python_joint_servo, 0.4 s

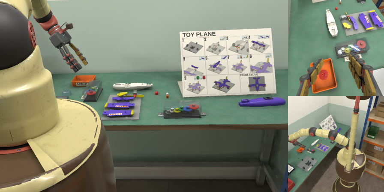R joints -12 64 13 43 -30 79 -51, 782 28 127, -15 -54 -83, -96 27 0, 72. Torso joints 292. Camera -452 -251 525, 90 -2 -43, -3 -100 -4
arm.servo_j([-0.218, 1.110, 0.228, 0.756, -0.522, 1.379, -0.885])
arm.gripper.move(0.072)
torso.move(0.292)

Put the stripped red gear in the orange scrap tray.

arm.servo_j([-0.278, 1.159, 0.217, 0.743, -0.686, 1.551, -0.807])
arm.gripper.move(0.090)
